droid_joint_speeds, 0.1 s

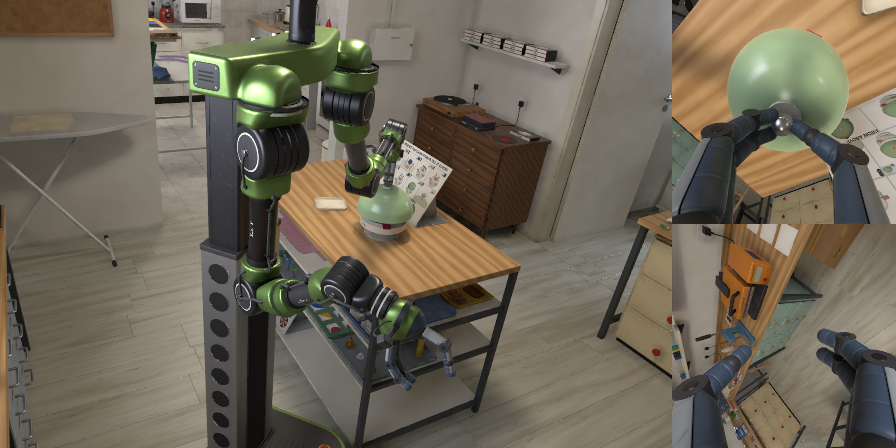R joints 27 -10 140 26 -55 154, 503 -363 384, 61 -13 -78, -79 0 -62, 72, tips 0 -45 145, 12 44 147, -12 44 147. L joints 90 28 83 -7 -76 -169, 72 821 246, 1 -7 -100, -19 98 -7, 12, tips 0 16 144, 12 -14 145, -12 -14 144. Torso joints 777. Base. Camera 578 -1159 1093, -30 83 -47, 92 38 9

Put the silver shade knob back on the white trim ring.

[0.00, 0.00, 0.00, 0.00, 0.00, 0.00, 0.43, 0.000, 0.000, 0.000, 0.000, 0.000, 0.000, 0.000, 0.000, 0.000, -0.20, 0.15, -0.27, -1.16, -0.48, 1.84, 0.88, 0.000, 0.018, 0.002, 0.000, -0.010, 0.001, 0.000, -0.011, 0.001, 0.000, 0.000, 0.000, 0.00]
